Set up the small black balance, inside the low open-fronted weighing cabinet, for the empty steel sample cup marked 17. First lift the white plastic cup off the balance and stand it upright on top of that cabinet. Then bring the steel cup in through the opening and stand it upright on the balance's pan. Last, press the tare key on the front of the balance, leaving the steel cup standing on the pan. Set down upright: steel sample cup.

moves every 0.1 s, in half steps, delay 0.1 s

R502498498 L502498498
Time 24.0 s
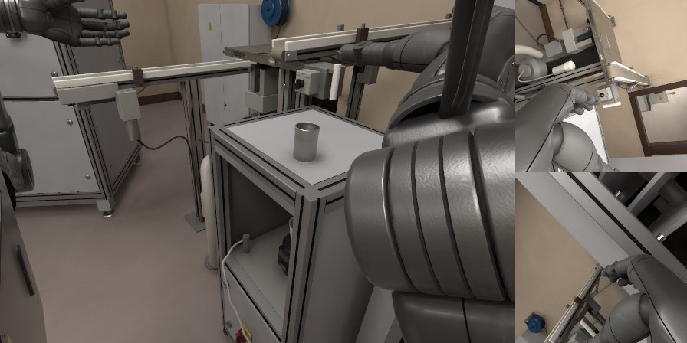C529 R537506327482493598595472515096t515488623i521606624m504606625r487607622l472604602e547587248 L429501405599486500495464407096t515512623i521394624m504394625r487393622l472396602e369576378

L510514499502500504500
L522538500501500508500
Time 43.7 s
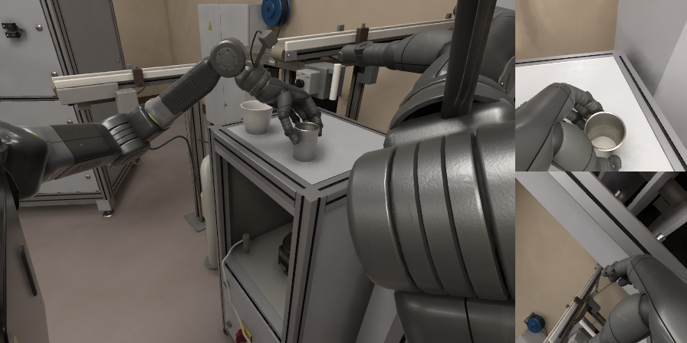C529 R538506327482493598595472515096t515488623i521606624m504606625r487607622l472604602e547586249 L528558391537580452421500439048t515486624i521424626m504423625r488423622l472424609e425566396

Lt500489499i500506499m500502499
Lt501483497i500510498m500504498
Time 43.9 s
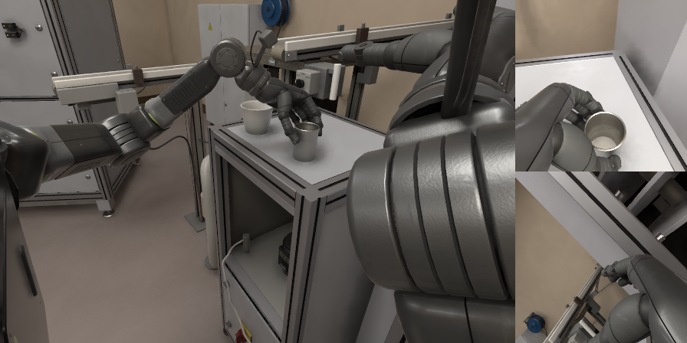C529 R538506327482493598595472515096t515488623i521606624m504606625r487607622l472604602e547586249 L528558391537580452421500439048t515486625i521423626m504423626r488426622l472427609e425566396

Lt501483497
Lt501482497i500510499m500507499r500502500l500502500
L498492498
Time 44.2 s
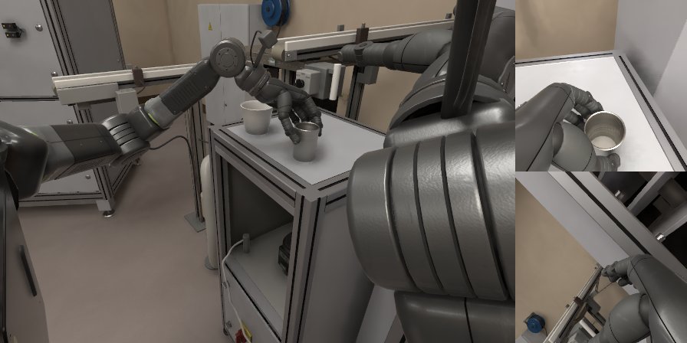C529 R538506327482493598595472515096t515488623i521606624m504606625r487607622l472604602e547586249 L528558391537580452421500439045t515483624i521424625m504423625r488428622l472427609e425566396

L498486498i499511498
L500476498i499511498
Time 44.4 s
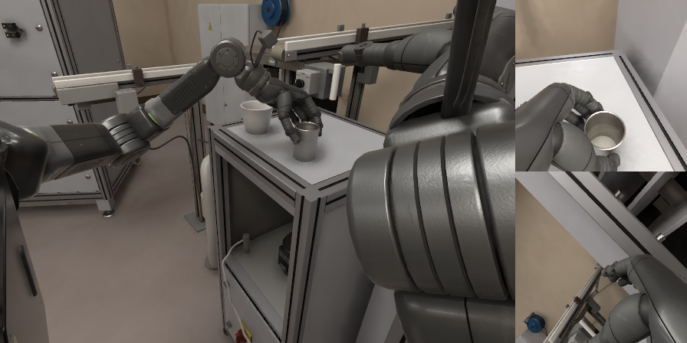C529 R538506327482493598595472515096t515488623i521606624m504606625r487607622l472604602e547586249 L527558391537580452421500439045t515484624i521424626m504423626r488430622l472428609e426565396

L500466498
L498468496
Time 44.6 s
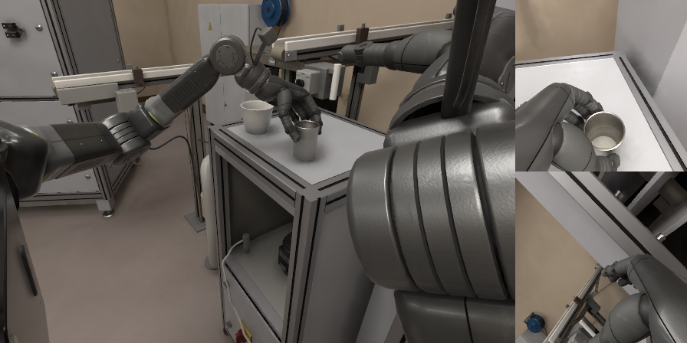C529 R538506327482493598595472515096t515488623i521606624m504606625r487607622l472604602e547586249 L527557391537580452421500439045t515484624i521424625m504424626r488430622l472428609e426565396

L498480498
L498492498
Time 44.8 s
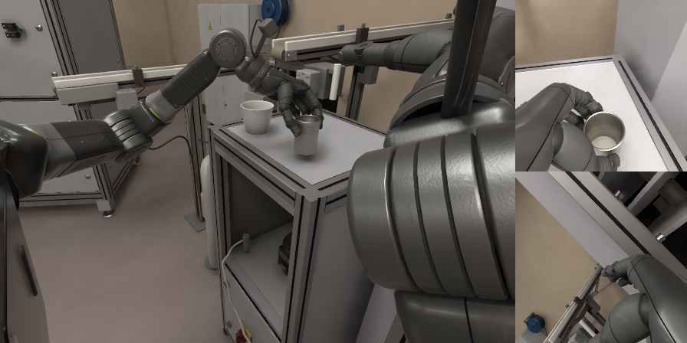C529 R538506327482493598595472515096t515488623i521606624m504606625r487607622l472604602e547586249 L528553391537580452421500439045t515484624i521425625m504424626r488430622l472428609e427563397

hold
hold
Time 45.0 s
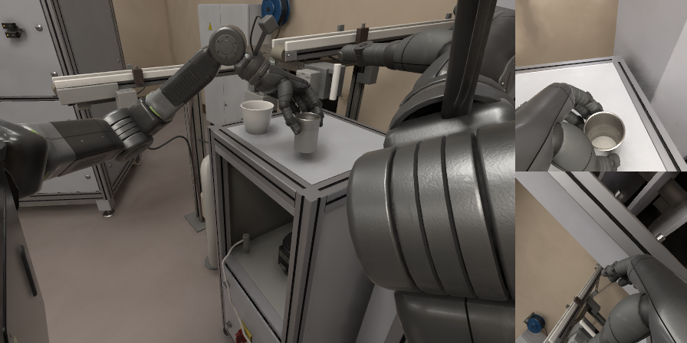C529 R538506327482493598595472515096t515488623i521606624m504606625r487607622l472604602e547586249 L527553391537580452421500439045t515484624i521425625m504424626r488430622l472428609e427563397

L471490489500498500500
L442482480
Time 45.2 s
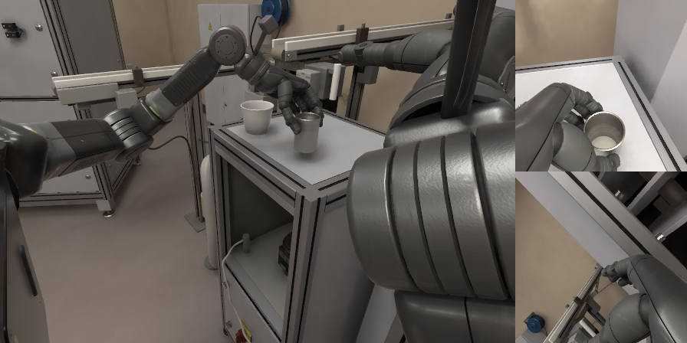C529 R538506327482493598595472515096t515488623i521606624m504606625r487607622l472604602e547586249 L527553391537580452421500439045t515484624i521425625m504424626r488430622l472428609e427563397

L413478470500496500500
L399480467500496500500
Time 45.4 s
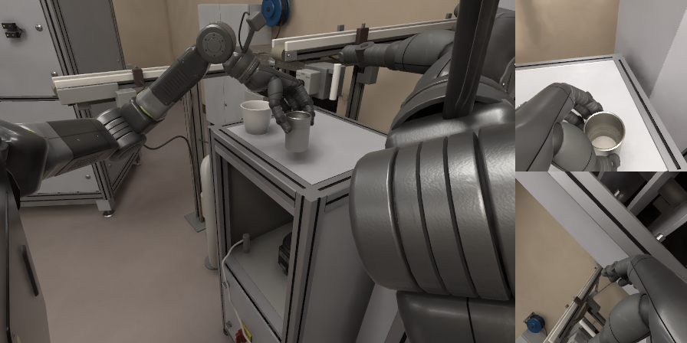C529 R538506327482493598595472515096t515488623i521606624m504606625r487607622l472604602e547586249 L518550388538580453422500437045t515484624i521425625m504424626r488430622l472428609e419563398

L391490464500496500500
L387500464500496500500
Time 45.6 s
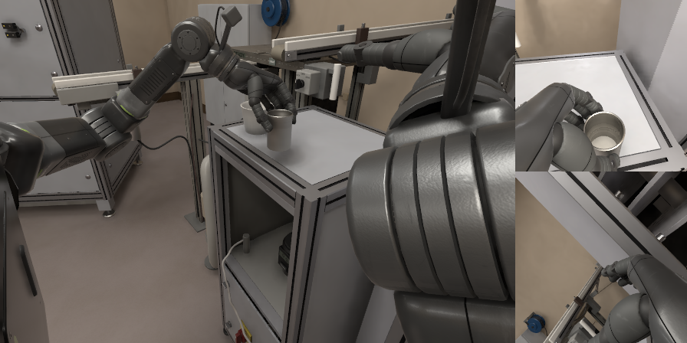C529 R537506327482493598595472515096t515488623i521606624m504606625r487607622l472604602e547586249 L507549385539580454423501436045t515484624i521425625m504424626r488430622l472428609e409562398

L389520466500494500500
L397534471500494500500e342462469
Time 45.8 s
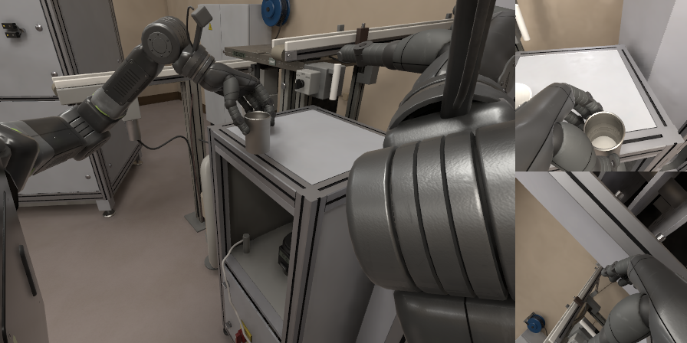C529 R537506327482493598595472515096t515488623i521606624m504606625r487607622l472604602e547586249 L496551381541580455425501434045t515484624i521425625m504424626r488430622l472428609e396561396

L420544477500496502500e349430461
L443546484500496502500e368390457
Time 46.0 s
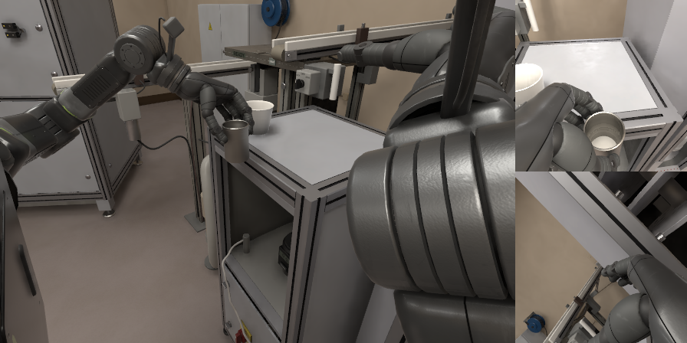C529 R537505327482493598595472516096t515488623i521606624m504606625r487607622l472604602e547586248 L487556379541580456426501432045t515484624i521425625m504424626r488430622l472428609e380555392

L459550488e391350450
L465558492500496502500
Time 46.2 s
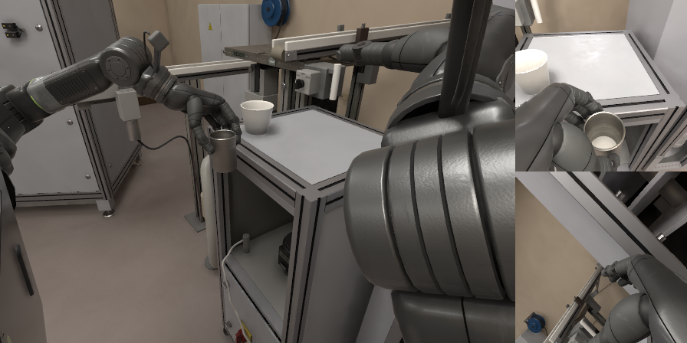C529 R537506327482493598595472515096t515488623i521606624m504606625r487607622l472604602e547587249 L483561378541580456427500432045t515484624i521425625m504424626r488430622l472428609e368541387

L466574498500492500500
L468602501498490500500
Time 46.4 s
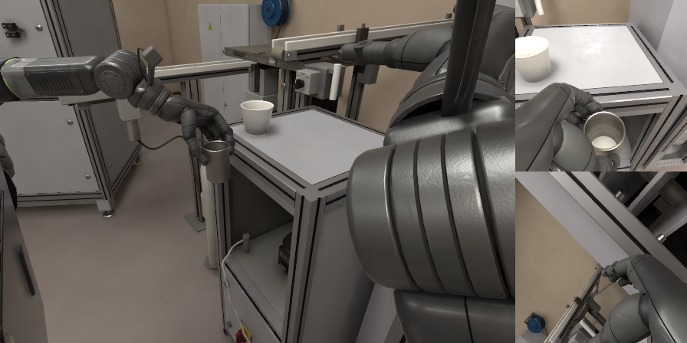C529 R537506327482493598595472515096t515488623i521606624m504606625r487607622l472604602e547587248 L480569378542580458429500430045t515484624i521425625m504424626r488430622l472428609e363527382

L477612504498490500500
L489616507500490500500
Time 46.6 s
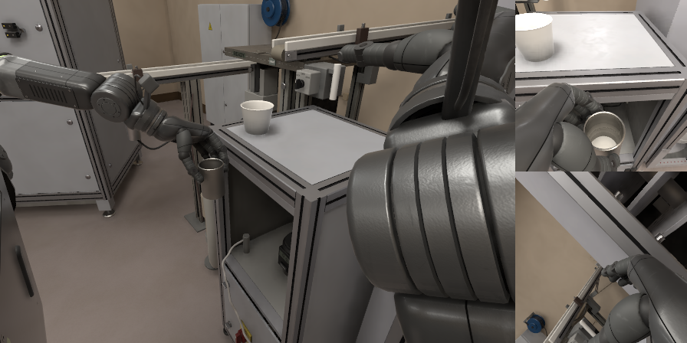C529 R537506327482493598595472515096t515488623i521606624m504606625r487607622l472604602e547587248 L477577378543580458430500428045t515484624i521425625m504424626r488430622l472428609e362525381

L501616510500490500500t503483497
L511614513502490500500
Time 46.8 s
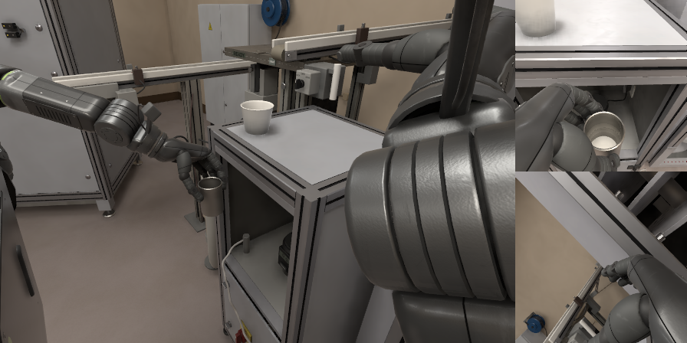C529 R537506327482493598595472515096t515488623i521606624m504606625r487607622l472604602e547587249 L477589379545579459433500426045t515484624i521425625m504424626r488430622l472428609e363527382

L521612514502490500500
L528610517502490500500
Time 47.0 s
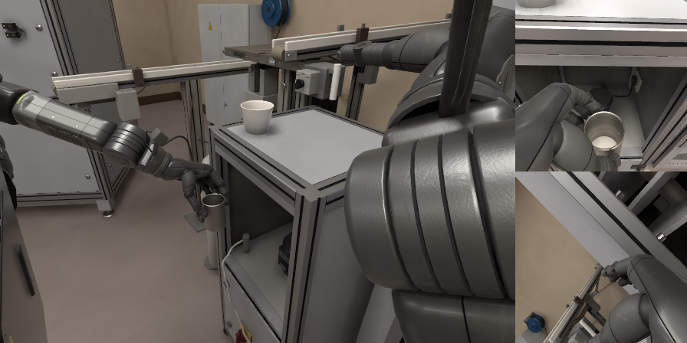C529 R537506327482493598595472515096t515488623i521606624m504606625r487607622l472604602e547586249 L478601380546579461435500424045t516484624i521425625m504424626r488430622l472428609e365536385

L534610520502488500500
L542606523502486500500
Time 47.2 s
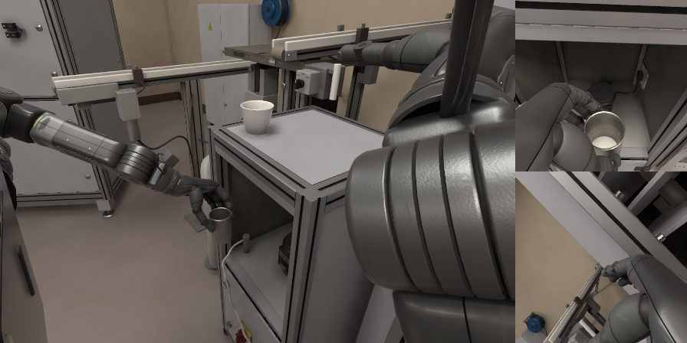C529 R537506327482493598595472515096t515488623i521606624m504606625r487607622l472604602e547586249 L482615383548579463439500421045t516484624i521425625m504424626r488430622l472428609e370551388

L550600526502486500500
L557594532502486500500
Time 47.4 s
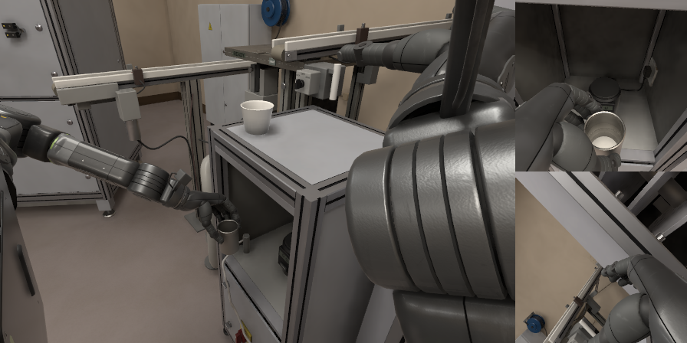C529 R537506327482493598595472515096t515488623i521606624m504606625r487607622l472604602e547586249 L486624385549579465442500419045t516484624i521425625m504424626r488430622l472428609e372557388

L568582538502484500500t500482497
L580564545502482500500
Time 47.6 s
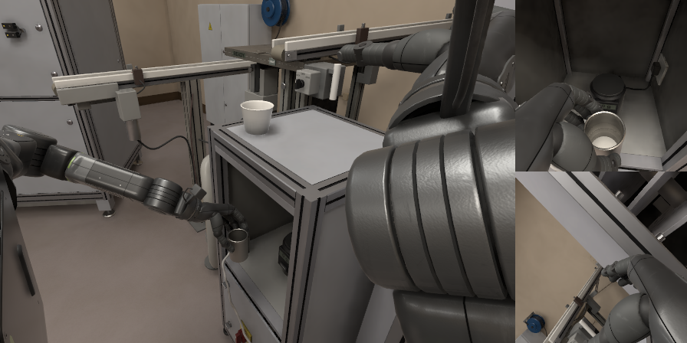C529 R537506327482493598595472515096t515488623i521606624m504606625r487607622l472604602e547586249 L491634388551579467446500416045t516484624i521425625m504424626r488430622l472428609e377568387

L591540552500482500500
L596518559500482500500
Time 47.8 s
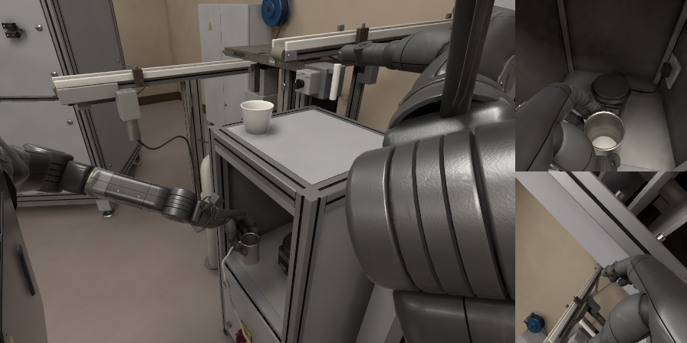C529 R538506327482493598595472515096t515488623i521606624m504606625r487607622l472604602e547586249 L502641395553579471452500412045t515484624i521425625m504424626r488430622l472428609e389582385

L602504565502484500500
L601500567502486500500e606524504
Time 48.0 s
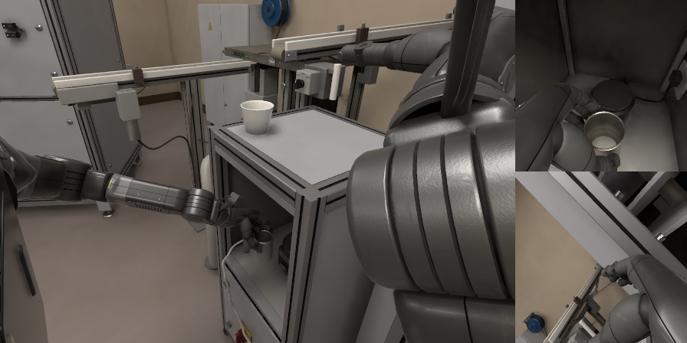C529 R538506327482493598595472515096t515488623i521606624m504606625r487607622l472604602e547586249 L512643401555579473457499410045t515484624i521425625m504424626r488430622l472428609e399586385

L599496567502490500500e608510504
L594496563502490500500e605504499
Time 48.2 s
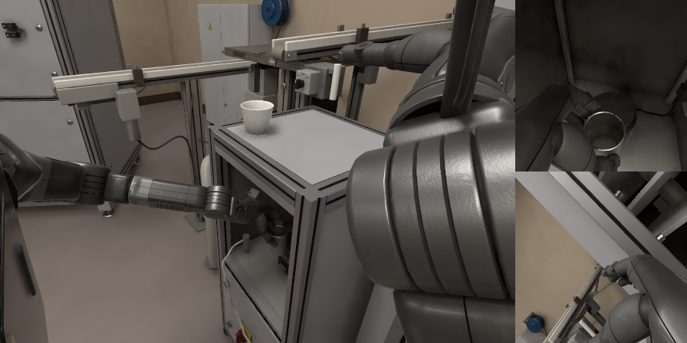C529 R538506327482493598595472515096t515488623i521606624m504606625r487607622l472604602e547586249 L522643408555580475460499408045t515484624i521425625m504424626r488430622l472428609e410588386

L583496555502492500500
L567502546502494500500
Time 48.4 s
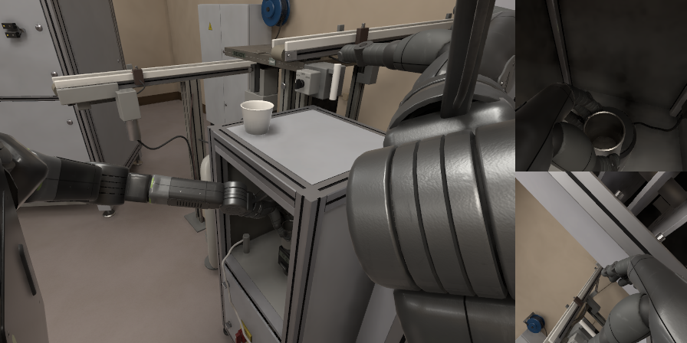C529 R538506327482493598595472515096t515488623i521606624m504606625r487607622l472604602e547586249 L531644414556580477462499407045t515484624i521425625m504424626r488430622l472428609e420588386

L545508533
L524514519500496498500
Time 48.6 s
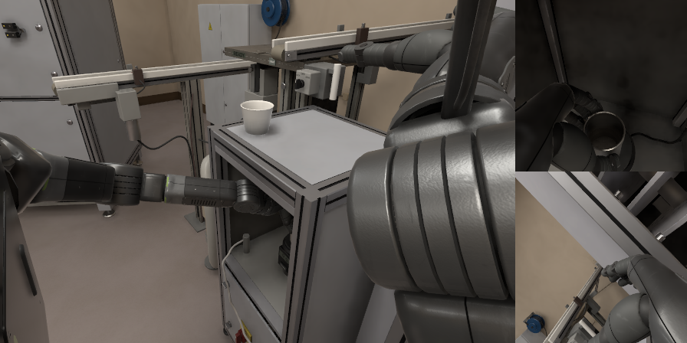C529 R538506327482493598595472515096t515488623i521606624m504606625r487607622l472604602e547586249 L537645418556580478463500407045t515484624i521425625m504424626r488430622l472428609e427588385

L507508509
hold
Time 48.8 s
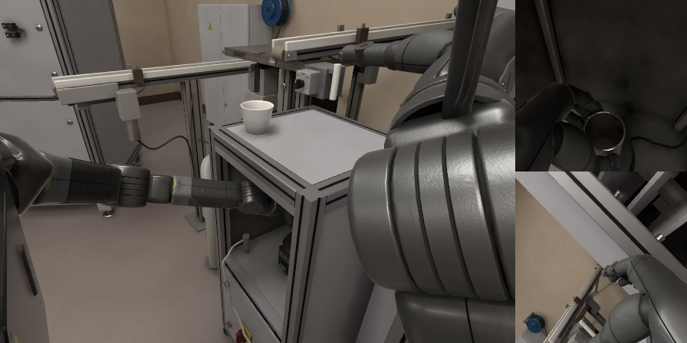C529 R538506327482493598595472515096t515488623i521606624m504606625r487607622l472604602e547586249 L538647419557580478464500407045t515484624i521425625m504424626r488430622l472428609e428588384

L500494500502500500500
hold
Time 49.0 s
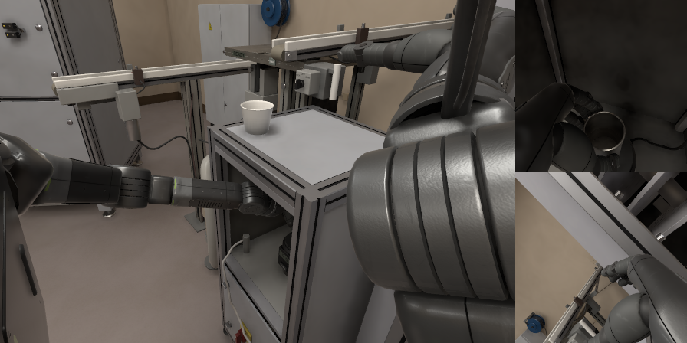C529 R537506327482493598595472515096t515488623i521606624m504606625r487607622l472604602e547586249 L538647419557580478465500407045t515484624i521425625m504424626r488430622l472428609e428588384

hold
L498498500
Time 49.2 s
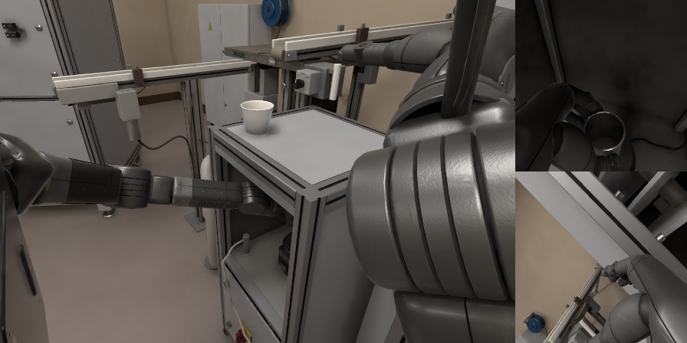C529 R538506327482493598595472515096t515488623i521606624m504606625r487607622l472604602e547586249 L538647419556580479464500407045t515484624i521425625m504424626r488430622l472428609e429588384

L498500498
L498502498
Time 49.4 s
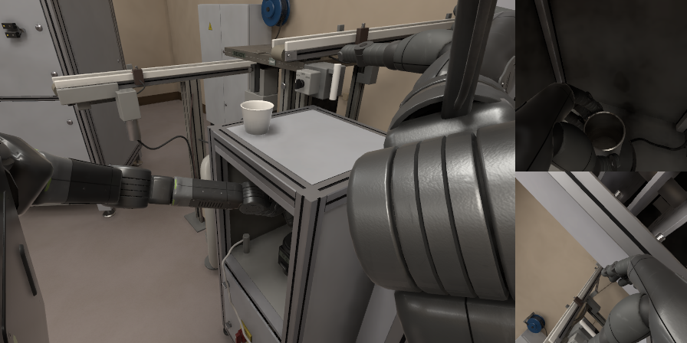C529 R538506327482493598595472515096t515488623i521606624m504606625r487607622l472604602e547586249 L538647419556580479464500407045t515484624i521425625m504424626r488430622l472428609e429589384

L500502498
L500502500
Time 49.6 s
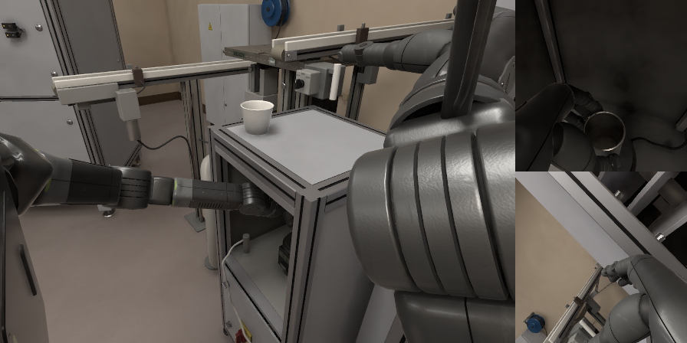C529 R538506327482493598595472515096t515488623i521606624m504606625r487607622l472604602e547586249 L538648419556580479464500407045t515484624i521425625m504424626r488430622l472428609e429589383

L498504500
L498496498
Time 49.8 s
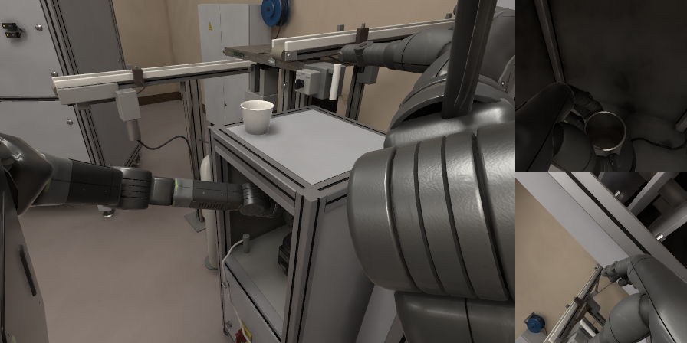C529 R538506327482493598595472515096t515488623i521606624m504606625r487607622l472604602e547586249 L538648419557580479464500407045t515484624i521425625m504424625r488430622l472428609e429589383

hold
hold
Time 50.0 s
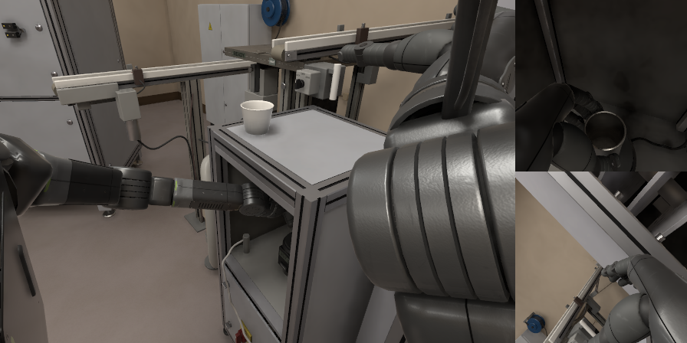C529 R538506327482493598595472515096t515488623i521606624m504606625r487607622l472604602e547586249 L538648419556580479464500407045t515484624i521425625m504424625r488430622l472428609e429589383

hold
hold
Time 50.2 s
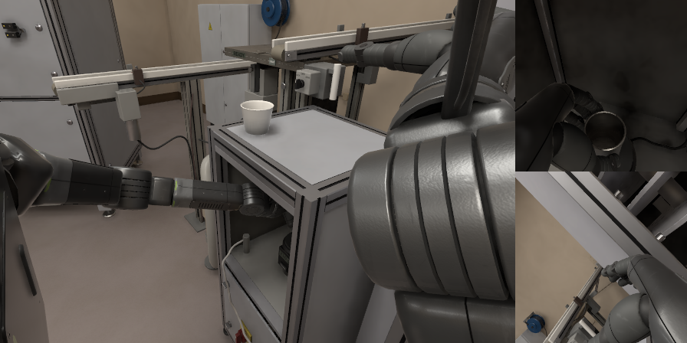C529 R538506327482493598595472515096t515488623i521606624m504606625r487607622l472604602e547586249 L538648419556580479464500407045t515484624i521425625m504424625r488430622l472428609e429589383

hold
L498496500t501487498i500508499m501505498
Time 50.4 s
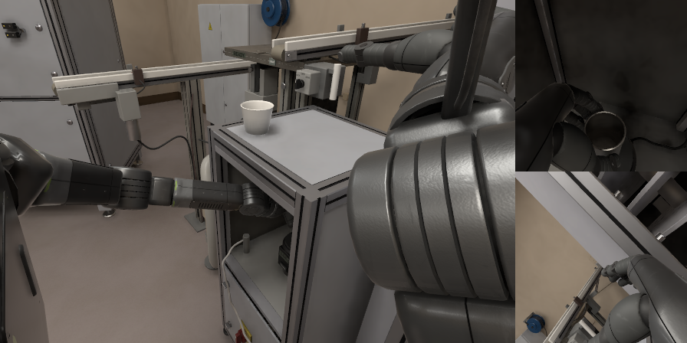C529 R538506327482493598595472515096t515488623i521606624m504606625r487607622l472604602e547586249 L538648419556580479464500407045t515484624i521425625m504424625r488430622l472428609e429589383

Lt500496500i500503500m500502500
Lt500501500i500499500m500499500r500499500l500499500
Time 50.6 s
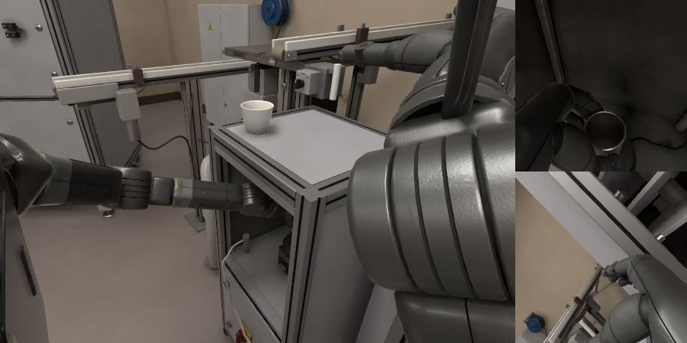C529 R538506327482493598595472515096t515488623i521606624m504606625r487607622l472604602e547586249 L538648419556580479464500407045t515484624i521424626m504424625r488430622l472428609e429589383

Lt500501500i500499500m500499500r500498500l500498500
L500496498t500501500i500498500m500498500r500497500l500497500
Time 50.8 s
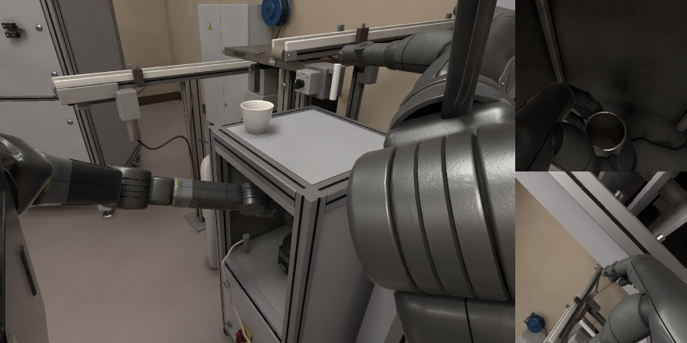C529 R538506327482493598595472515096t515488623i521606624m504606625r487607622l472604602e547586249 L538648419556580479464500407048t515486625i521423626m504422626r488429622l472428609e429589383

Lt500502500i500498500m500498500r500497500l500497500
Lt500505500i500495500m500495500r500493500l500493500
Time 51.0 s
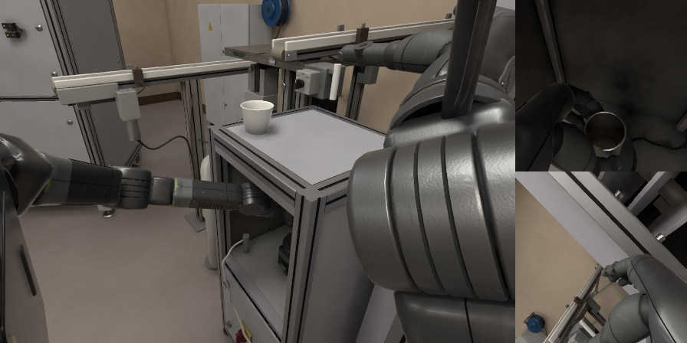C529 R538506327482493598595472515096t515488623i521606624m504606625r487607622l472604602e547586249 L538648419556580479464500407049t515486625i521422626m504422626r488428622l472426609e429589383

Lt500510500i500490500m500490500r500485500l500484499
Lt500511500i500488500m500488500r500484500l500483498
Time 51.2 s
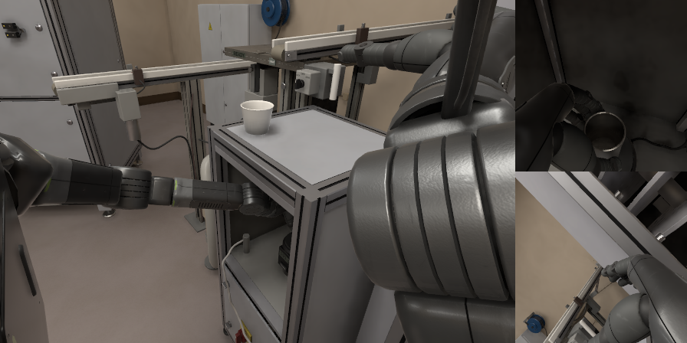C529 R538506327482493598595472515096t515488623i521606624m504606625r487607622l472604602e547586249 L538648419556580479464500407055t515489625i521419626m504419626r488423622l472422609e429589383

Lr500487500
Lt500503500
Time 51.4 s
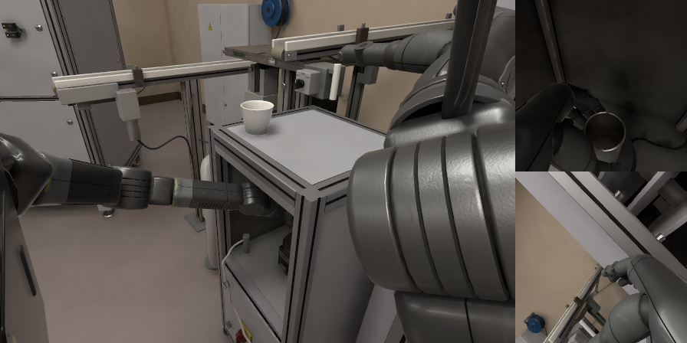C529 R538506327482493598595472515096t515488623i521606624m504606625r487607622l472604602e547586249 L538648419556580479464500407071t515497625i521411626m504411626r488412622l472409608e429589383

hold
hold
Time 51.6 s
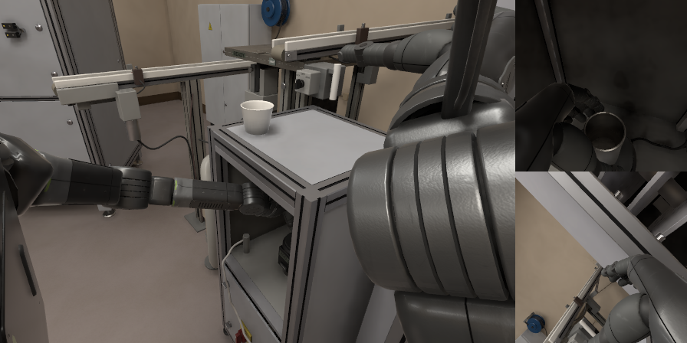C529 R538506327482493598595472515096t515488623i521606624m504606625r487607622l472604602e547586249 L538648419556580479464500407075t515498625i521409626m504408626r488408622l472407607e429589383

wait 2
L490496501500498500500r500501500
L473494509t500494500i500502500m500502500
L450494513500494498500t500499500i500499500m500501500
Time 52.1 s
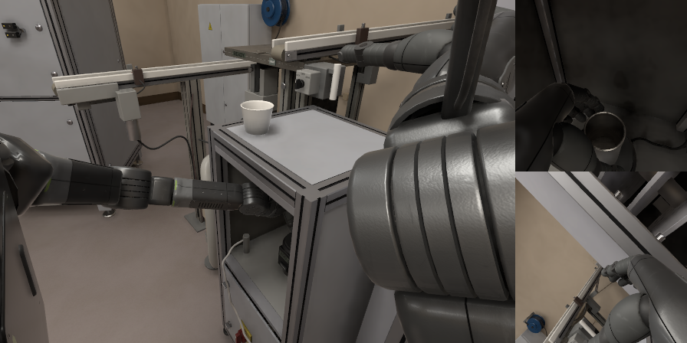C529 R538506327482493598595472515096t515488623i521606624m504606625r487607622l472604602e547586249 L537647419556580479465500406074t515498625i521409626m504408626r488408622l472407607e427589384

L430498511498490498500t500493500i500503500m500503500
L423510488498486498500t500502500i500500499m500500499
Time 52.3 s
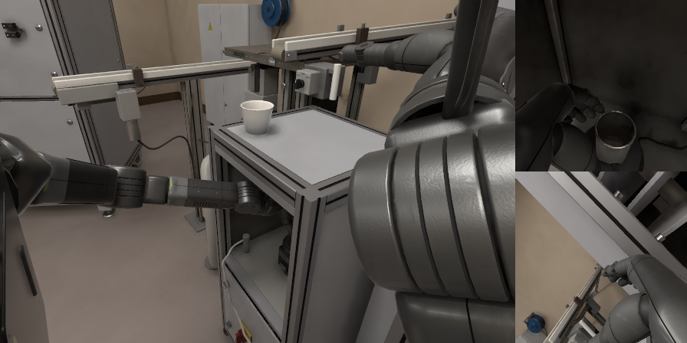C529 R538506327482493598595472515096t515488623i521606624m504606625r487607622l472604602e547586249 L531647421557579480467500406071t515495625i521409626m504409626r488409622l472407607e420590384

L431524452498484496500m500499500
L444536420499482494500i500498500m500499500e435556451
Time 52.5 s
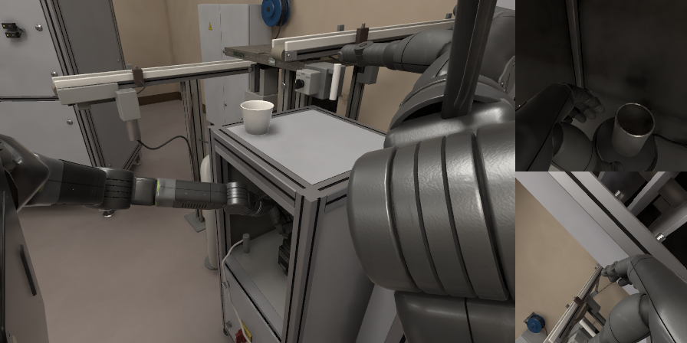C529 R537506327482493598595472515096t515488623i521606624m504606625r487607622l472604602e547586249 L523648419559579483472500404069t515494625i521411625m504410625r488409622l472407607e412593382

L449542410499480494500e444560440
L457552413499478494500e459560431
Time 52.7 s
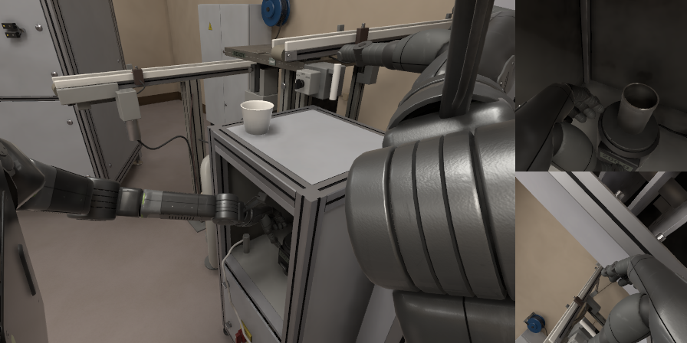C529 R537506327482493598595472515096t515488623i521606624m504606625r487607622l472604602e547586249 L518652411562578487479500402072t515496625i521409625m504409625r488409622l472407607e406599376

L470568420498480496500
L485582430500482498500
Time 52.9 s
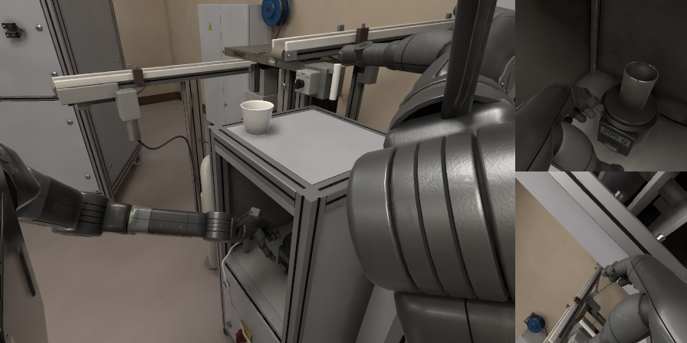C529 R537506327482493598595472515096t515488623i521606624m504606625r487607622l472604602e547586249 L515656405563577490484500401073t515497625i521409625m504409625r488409622l472407607e405602372

L500586446500484498500
L509578457500488498500
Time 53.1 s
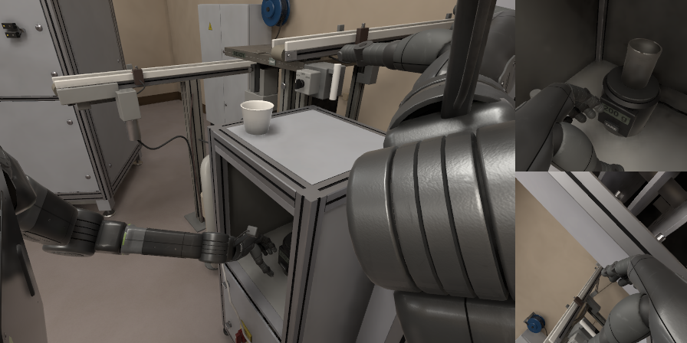C529 R538506327482493598595472515096t515488623i521606624m504606625r487607622l472604602e547586249 L513667396565576495492500400073t515497625i521409625m504409625r488409622l472407607e406611360

L510564465500490498500e532530449
L505544474500492500500e524518466
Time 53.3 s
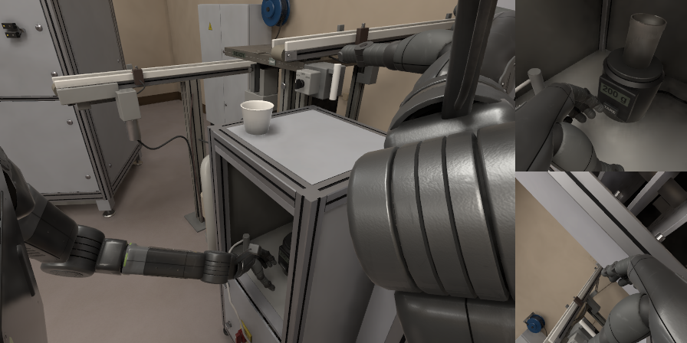C529 R538506327482493598595472515096t515488623i521606624m504606625r487607622l472604602e547586249 L514674393565576497496500400073t515497625i521409625m504409625r488409622l472407607e409614354

L502522486
L500504496
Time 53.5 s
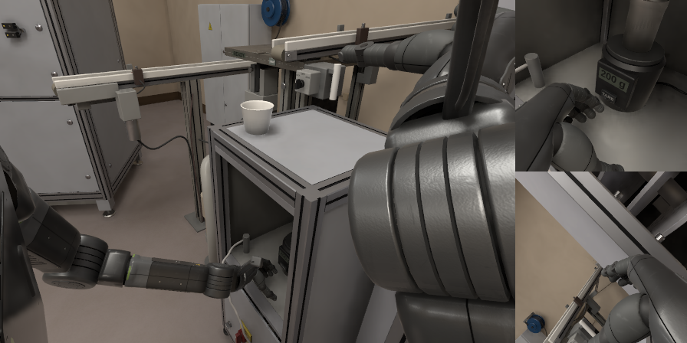C529 R538506327482493598595472515096t515488623i521606624m504606625r487607622l472604602e547586249 L515679390566575499498500400073t515497625i521409625m504409625r488409622l472407607e411615352

hold
hold
